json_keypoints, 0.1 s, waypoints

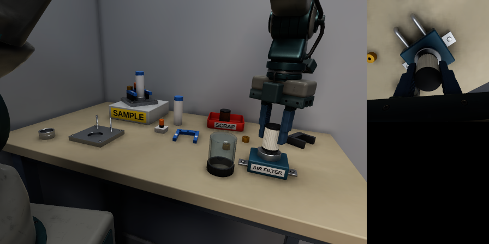R 365 -402 941, 0 0 -100, -71 -71 0, 33. Camera -85 -248 1109, 94 8 -32, 10 -99 4
{"arm": {"points": [366.0, -402.1, 1061.0, 384.3, -383.5, 940.9, 346.6, -421.2, 941.1]}}

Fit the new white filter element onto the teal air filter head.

{"arm": {"points": [365.9, -402.2, 1057.8, 380.6, -386.8, 937.7, 350.3, -417.8, 937.8]}}
